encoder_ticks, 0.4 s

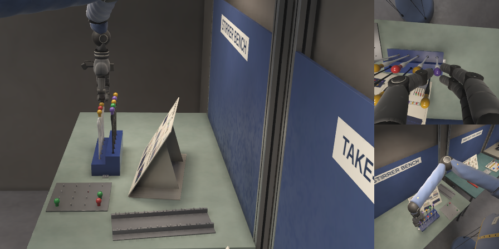R joints 101 3 -112 96 -68 8 109, 691 165 246, 0 0 -100, 29 96 0, 14, tips 0 -19 177, 15 17 178, -15 18 178. Torso joints 912. Base. Camera 268 -1819 866, 36 87 -34, 93 -37 3
3193,2085,779,3139,1272,2142,3289,14,0,-19,177,15,17,178,-15,18,178,912,0,0,2048

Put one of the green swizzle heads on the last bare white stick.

3222,2101,793,3168,1260,2162,3300,20,0,-22,177,15,21,178,-15,21,178,913,0,0,2048
